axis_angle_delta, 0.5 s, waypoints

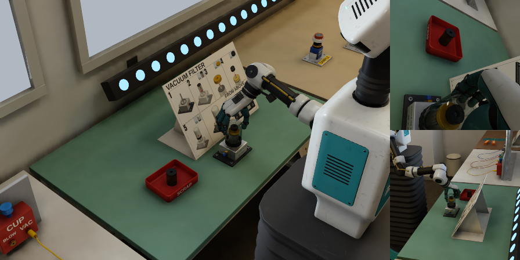R 510 -320 117, 0 -1 -100, 50 87 -1, 61, tips 15 9 124, 21 85 125, 4 85 126, -13 85 121, -27 87 109. Base. Camera -227 793 1161, 50 -60 -62, -77 -64 0

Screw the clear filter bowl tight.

position: 0.2 0.1 0.1; rotation: 0.01 0.00 1.00 27.2; gripper: 5.2; thumb: 0.0 0.5 0.0; index: 0.0 -0.5 0.0; middle: 0.0 -0.6 0.0; ring: 0.0 -0.7 0.0; little: 0.0 -0.7 -0.1
base: 0.0 0.0 0.0
